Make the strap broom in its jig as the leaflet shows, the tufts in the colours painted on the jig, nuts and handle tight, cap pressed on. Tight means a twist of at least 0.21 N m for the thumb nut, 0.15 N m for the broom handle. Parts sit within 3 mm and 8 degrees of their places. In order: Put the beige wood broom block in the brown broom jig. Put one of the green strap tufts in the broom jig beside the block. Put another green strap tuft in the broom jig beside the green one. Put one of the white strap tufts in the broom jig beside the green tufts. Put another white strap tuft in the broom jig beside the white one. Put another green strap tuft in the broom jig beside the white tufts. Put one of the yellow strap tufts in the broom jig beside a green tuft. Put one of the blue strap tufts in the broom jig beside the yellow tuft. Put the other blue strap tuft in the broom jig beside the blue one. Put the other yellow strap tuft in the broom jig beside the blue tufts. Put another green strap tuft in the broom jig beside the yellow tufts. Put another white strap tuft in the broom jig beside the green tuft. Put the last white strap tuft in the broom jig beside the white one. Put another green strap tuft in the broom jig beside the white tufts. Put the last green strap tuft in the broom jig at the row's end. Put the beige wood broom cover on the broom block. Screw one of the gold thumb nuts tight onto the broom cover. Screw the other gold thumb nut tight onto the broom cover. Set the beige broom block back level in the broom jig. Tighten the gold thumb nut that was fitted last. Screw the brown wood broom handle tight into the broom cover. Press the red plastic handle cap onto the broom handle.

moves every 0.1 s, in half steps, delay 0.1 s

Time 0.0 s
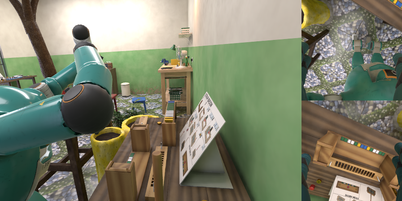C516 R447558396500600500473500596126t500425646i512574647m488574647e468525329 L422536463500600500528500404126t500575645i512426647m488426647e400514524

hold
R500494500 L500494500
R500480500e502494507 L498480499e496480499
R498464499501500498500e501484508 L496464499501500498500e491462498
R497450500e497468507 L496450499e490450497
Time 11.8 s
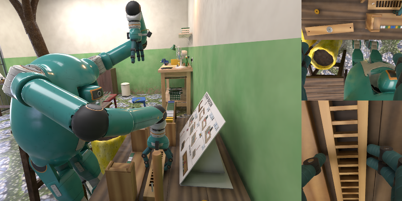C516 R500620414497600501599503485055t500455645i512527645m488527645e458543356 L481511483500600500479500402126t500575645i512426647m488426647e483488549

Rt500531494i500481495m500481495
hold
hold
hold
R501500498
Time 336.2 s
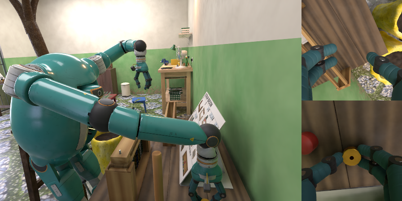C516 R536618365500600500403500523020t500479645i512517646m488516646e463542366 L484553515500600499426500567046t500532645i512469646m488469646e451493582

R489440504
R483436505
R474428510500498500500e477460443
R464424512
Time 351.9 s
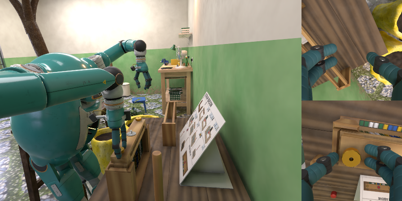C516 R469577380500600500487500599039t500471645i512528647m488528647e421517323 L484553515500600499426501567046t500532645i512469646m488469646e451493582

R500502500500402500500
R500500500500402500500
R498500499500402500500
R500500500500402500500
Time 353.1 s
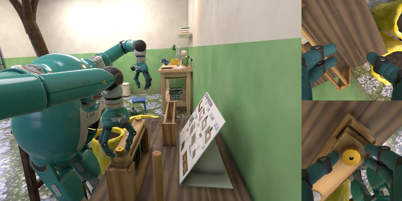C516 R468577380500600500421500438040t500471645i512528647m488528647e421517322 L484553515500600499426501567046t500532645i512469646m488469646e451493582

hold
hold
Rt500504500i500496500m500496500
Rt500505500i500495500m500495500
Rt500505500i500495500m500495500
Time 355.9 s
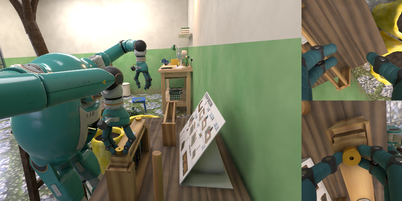C516 R469577380500600500407500537020t500479645i512517646m488516646e420517322 L484553515500600499426500567046t500532645i512469646m488469646e451493582

R500498500500564500500t500515494i500488496m500489496
R500498500500564500500t500514495i500489496m500490496
R498500499500564500500t500513495m500491497e500492500
R498500499500564500500
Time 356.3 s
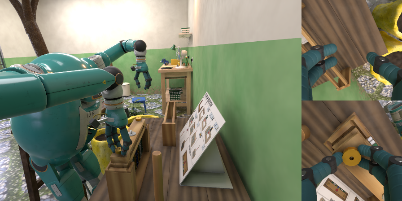C516 R469577380500600500435500576020t500479645i512517646m488516646e421517322 L484553515500600499426500567046t500532645i512469646m488469646e451493582

R498498499500564500500t500514495m500490496
R498500499500566500500t500516494i500488496m500488496
R497500500500566500500t500518493i500486495m500487495
R497500500500564500500t500519492i500485494m500486494
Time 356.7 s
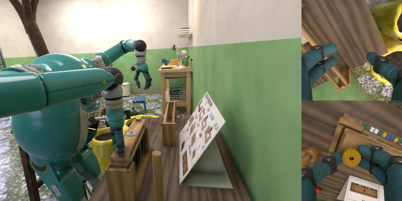C516 R469577380500600500483500599020t500479645i512517646m488516646e420516322 L484553515500600499426501567046t500532645i512469646m488469646e451493582

R500500500499564502500m500486495
R500498500500566503500
R498498499500564500500
R497500500500564500500t500513495i500490496m500490496
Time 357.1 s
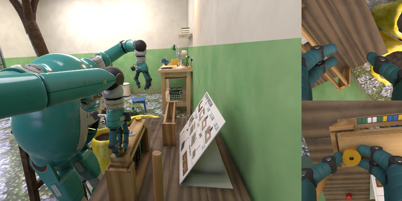C516 R469577380499600500525500597020t500479645i512517646m488516646e421517322 L484553515500600499426500567046t500532645i512469646m488469646e451493582

R499500502500564500500t500515495i500488496m500489496
R499498502500564500500t500517493i500487495m500487495e500492500
R499498502500566500500t500519493i500485495m500486495
R499500502500564500500
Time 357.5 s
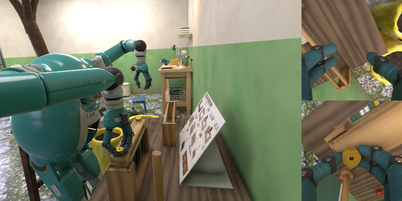C516 R469577379500600500567500575020t500479645i512517646m488516646e421516322 L484553515500600499426500567046t500532645i512469646m488469646e451493582

R499498502500564500500
R499498502500564500500t500519492
R499498502500566500500
R499498502500564500500
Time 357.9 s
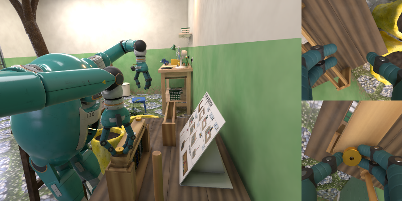C516 R469577379500600500593500535020t500480645i512517647m488516646e420516322 L484553515500600499426500567046t500532645i512469646m488469646e451493582

R499500502500564500500
R500500503500564500500
R500498503500564500500
R500498503500566500500e502494501
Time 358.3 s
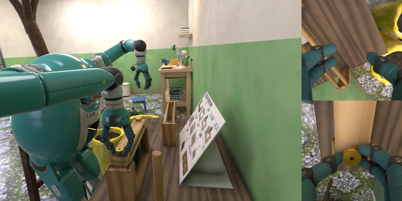C516 R468577379500600500599500488020t500480645i512517647m488516646e420516322 L484553515500600499426500567046t500532645i512469646m488469646e451493582

R500500500500566500500
R500498500500564500500
R500498500500564500500t500516494i500487495m500488495
R502500501500564500500t500513495i500489496m500490496
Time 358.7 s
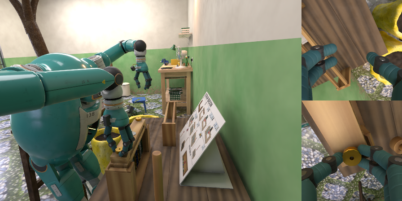C516 R468577379500600500579500439020t500480645i512517647m488516646e420515322 L484553515500600499426500567046t500532645i512469646m488469646e451493582

R502498501500564500500
R500498503500566500500
R499498502500564500500
R499498502500564500500
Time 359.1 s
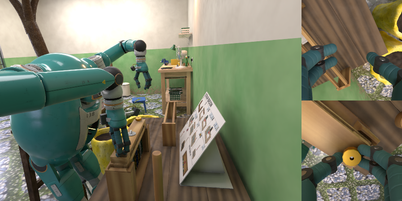C516 R468577380500600500547500412020t500479645i512517647m488516646e420516322 L484553515500600499426500567046t500532645i512469646m488469646e451493582

R500498500500564500500t500514495m500489496
R500498500500566500500e500492500
R500498500500566500500
R502498501500562500500
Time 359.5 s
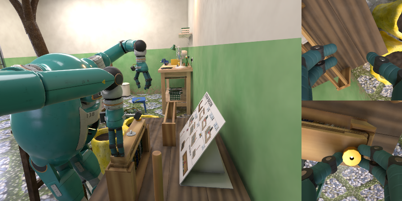C516 R468577380500600500495500400020t500479645i512517647m488516646e420515322 L484553515500600499426500567046t500532645i512469646m488469646e451493582

R500498500500550500500
R500500500500538500500
R500500500500520500500
hold
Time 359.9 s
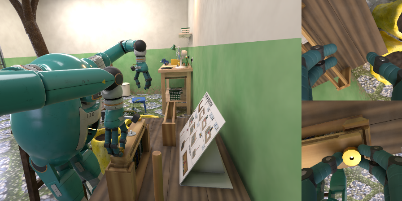C516 R468578380500600500468500405020t500479645i512517647m488516646e420515322 L484553515500600499426501567046t500532645i512469646m488469646e451493582

hold
Rt500511496i500491497m500492497
R500498500t500504499i500497499m500497499
Rt500499500i500501500m500501500
Rt500498500i500502500m500502500
Rt500497500i500503500m500503500
Rt500496500i500504500m500504500
Rt500493500i500509500m500510500
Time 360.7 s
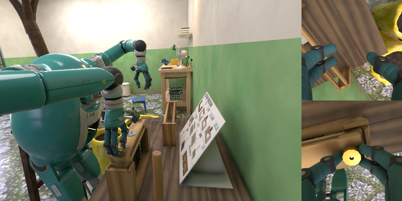C516 R468577380500600500467500406026t500476646i512520647m488519646e420515322 L484553515500600499426500567046t500532645i512469646m488469646e451493582

Rt500495500m500508500
Rm500506500
hold
hold
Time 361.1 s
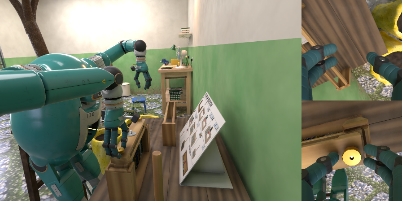C516 R468577380500600500467500406040t500471646i512528647m488527647e420515322 L484553515500600499426500567046t500532645i512469646m488469646e451493582

hold
R500500500500480500500
R498500499500458500500
R498500499500432500500
R500500500500414500500
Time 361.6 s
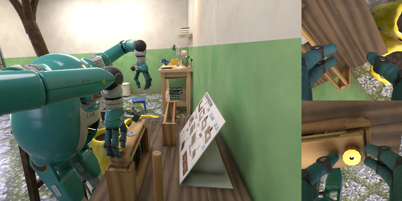C516 R468577380500600500482500402040t500471646i512528647m488528647e420515322 L484553515500600499426500567046t500532645i512469646m488469646e451493582

R500500500500406500500
R500500500500404500500e500496500
R500500500500402500500
R503500500500402500500
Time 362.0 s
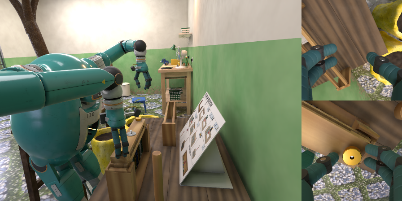C516 R468577380500600500554500416040t500471646i512528647m488528647e420515322 L484553515500600499426500567046t500532645i512469646m488469646e451493582

R501500498500402500500
R500500500500402500500
R500500500500402500500
R500500500500404500500
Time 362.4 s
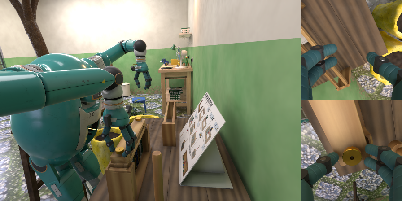C516 R468577380500600500596500473040t500471646i512528647m488528647e420516322 L484553515500600499426500567046t500532645i512469646m488469646e451493582

R500500500500404500500e500496500
R500500500500402500500
R502500501500402500500
R502500501500402500500
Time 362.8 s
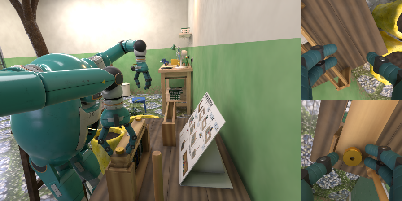C516 R468577380500600500590500543040t500471646i512528647m488528647e421516322 L484553515500600499426500567046t500532645i512469646m488469646e451493582

R501500498500402500500
R500500500500404500500
R500500500500404500500e500496500
R500500500500402500500
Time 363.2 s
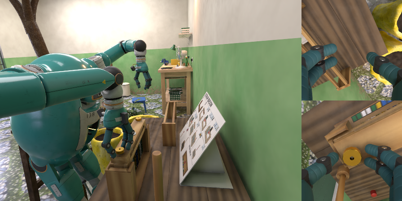C516 R469577380500600500540500592040t500471646i512528647m488528647e421516322 L484553515500600499426500567046t500532645i512469646m488469646e451493582

R500500500500402500500
R500500500500402500500
R500502500500402500500
R499502502500404500500
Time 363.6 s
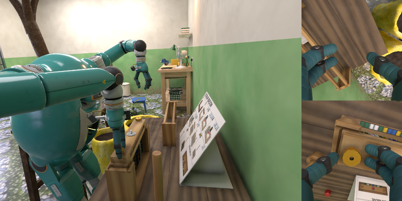C516 R469577380500600500469500595040t500471646i512528647m488528647e421517322 L484553515500600499426500567046t500532645i512469646m488469646e451493582

R499500502500404500500
R502500501500402500500e502496501
R502500501500402500500
R500500500500404500500
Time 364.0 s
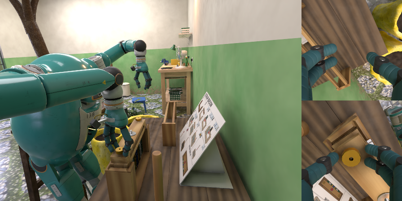C516 R469578380500600500419500559040t500471646i512528647m488528647e421517322 L484553515500600499426500567046t500532645i512469646m488469646e451493582

R498502499500402500500
R498498499500402500500
R500498500500402500500
R500500500500406500500
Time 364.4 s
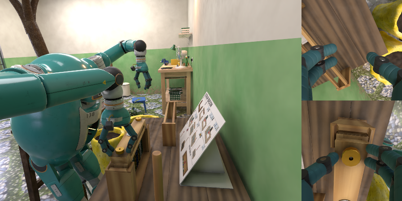C516 R468577380500600500402500481040t500471646i512529647m488528647e421517322 L484553515500600499426500567046t500532645i512469646m488469646e451493582

R500500500500424500500
R499500502500444500500e497494500
R500500500500470500500
R500500500
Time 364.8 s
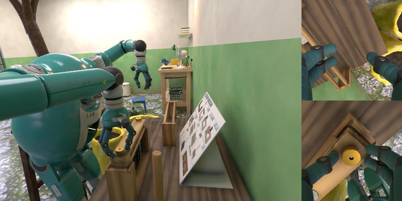C516 R468577380499600500421500438040t500471646i512529647m488528647e421517322 L484553515500600499426500567046t500532645i512469646m488469646e451493582

hold
R500500500501500498500
hold
R500500500500500500500
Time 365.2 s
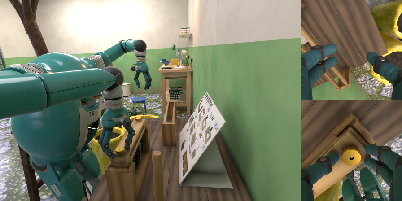C516 R468578380500600500424500435040t500471646i512529647m488528647e420517323 L484553515500600499426500567046t500532645i512469646m488469646e451492582

Rt500505500i500495500m500496500
R500500500i500494500m500495500
Rt500505500i500494500
Rt500505500i500494500m500495500
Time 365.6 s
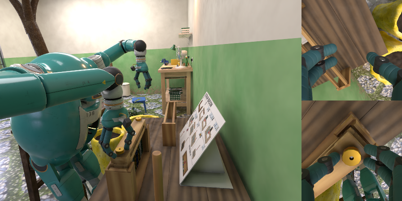C516 R468578380500600500424500435032t500475646i512525647m488524647e420517323 L484553515500600499426500567046t500532645i512469646m488469646e451492582

Rt500505500i500494500m500495500
Rt500505500i500494500m500495500
Rt500500499i500494500m500495500
Ri500499499m500495500
